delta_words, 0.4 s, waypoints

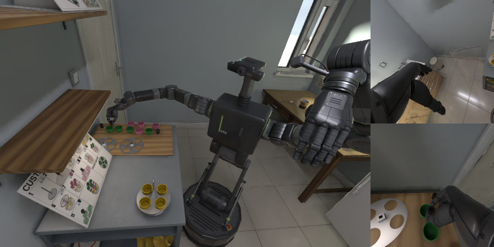R -457 689 978, -17 91 -37, -92 -1 39, 8, tips 15 29 124, 16 60 125, 7 44 65, -10 42 58, -22 41 53. L 317 253 323, 0 100 0, 56 0 83, 96, tips 15 12 123, 21 -106 124, 4 -106 125, -13 -107 122, -28 -104 102. Base. Camera 783, 5 56 83, 100 -9 0

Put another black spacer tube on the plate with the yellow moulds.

R right 70 up 22 near 78 ccw 2 tipright 1 close 8t501511498i501490497m500501499r500500499l500500499 L right 0 B500500500
